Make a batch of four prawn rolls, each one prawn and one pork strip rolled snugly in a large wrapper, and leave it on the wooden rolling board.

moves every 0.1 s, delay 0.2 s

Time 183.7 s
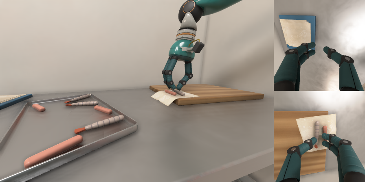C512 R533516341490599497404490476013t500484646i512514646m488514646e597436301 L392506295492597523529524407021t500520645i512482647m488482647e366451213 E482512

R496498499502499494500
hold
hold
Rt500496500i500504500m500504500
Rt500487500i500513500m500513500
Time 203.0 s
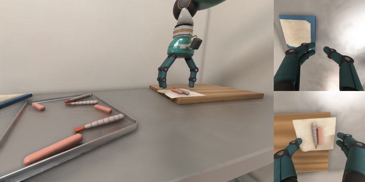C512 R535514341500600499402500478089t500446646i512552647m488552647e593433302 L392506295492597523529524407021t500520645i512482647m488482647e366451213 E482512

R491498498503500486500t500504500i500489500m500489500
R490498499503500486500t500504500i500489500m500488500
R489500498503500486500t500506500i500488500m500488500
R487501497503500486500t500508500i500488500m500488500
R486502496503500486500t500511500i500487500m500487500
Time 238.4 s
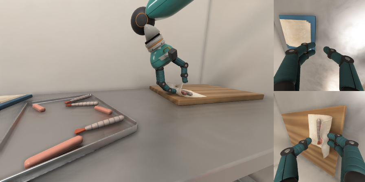C512 R537515344556582512420557482042t500470645i512529647m488530647e565432311 L392507295492597523529524407021t500520645i512482647m488482647e366451213 E482512

R502498502
R503500501
R503500500
R502499500
R502498500500500501500
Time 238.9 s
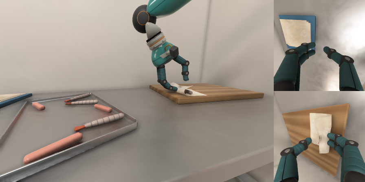C512 R538513345556582512420557482042t500470645i512529647m488529647e566431311 L392505295492597523529524407021t500520645i512482647m488482647e366451213 E482512

R503498500
R502499500500500501500
R501499500
hold
hold
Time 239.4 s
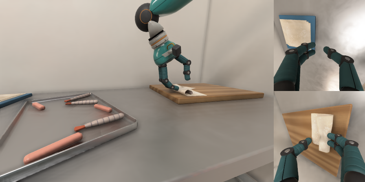C512 R539513345555583512419556482042t500470645i512529647m488529647e568430310 L392505295492597523529524407021t500520645i512482647m488482647e366451213 E482512

hold
R498502500499500501500t500503500i500497500m500496500
R496504500499500502500t500505500i500495500m500495500
R498503499499500504500t500505500i500495500m500495500
R501501499499500506500t500505500i500495500m500495500
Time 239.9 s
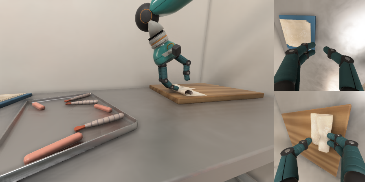C512 R538513345553584511418554482037t500472645i512527647m488527647e568431311 L392505295492597523529524407021t500520645i512482647m488482647e366451213 E482512

R503499499499500508500t500503499i500498499m500498499
R504499499498500509500t500510497i500492498m500492498
R504500498498500509500t500503499i500498499m500498499
R503501498498500508500t500508498i500494499m500493499
R502500499499500505500t500499501i500500501m500500501
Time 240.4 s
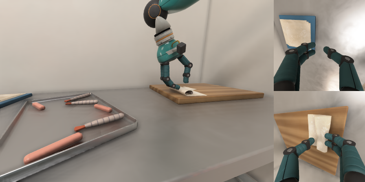C512 R539514344540591509411541480021t500482644i512520645m488520645e578431309 L392505295492597523529524407021t500520645i512482647m488482647e366451213 E482512

Rt500496502i500502501m500502501
Ri500503501m500503501
hold
hold
R497501499499500501500t500505500i500496500m500496500
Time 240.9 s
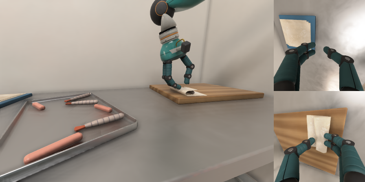C512 R540514344536593508409537480025t500478645i512521646m488520646e581432308 L392505295492597523529524407021t500520645i512482647m488482647e366451213 E482512

R495503498499500502500
R497502499499500504500t500505500m500496500
R501501500499500506500t500504500i500496500m500496500e510499496
R503501500498500508500t500503500i500496500m500496500
R503500500498500510500t500503499i500499500m500499500
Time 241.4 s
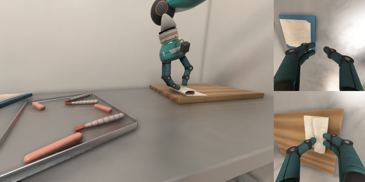C512 R539514343531595506407531479016t500484646i512517646m488516646e582432307 L392505295492597523529524407021t500520645i512482647m488482647e366450213 E482512

R503501500498500511500t500509496i500494498m500494498
R503501500498500511500t500502499i500499500m500499500
R502500500498500507500t500505499i500496499m500495499
R501500500t500506498i500494498m500494498
hold
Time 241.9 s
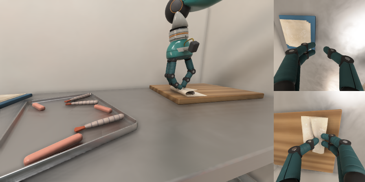C512 R540515343513599503403514479006t500490644i512513646m488512646e592435304 L392506295492597523529524407021t500520645i512482647m488482647e366451213 E482512

Rt500504499i500496499m500497499
Rt500499501i500500501m500500501
Rt500491504i500506503m500506503
hold
hold
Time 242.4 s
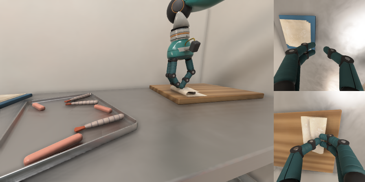C512 R540515343513599502403513479000t500494643i512508645m488508645e592435304 L392506295492597523529524407021t500520645i512482647m488482647e366451213 E482512

hold
Rm500501500
Rt500499500
hold
hold
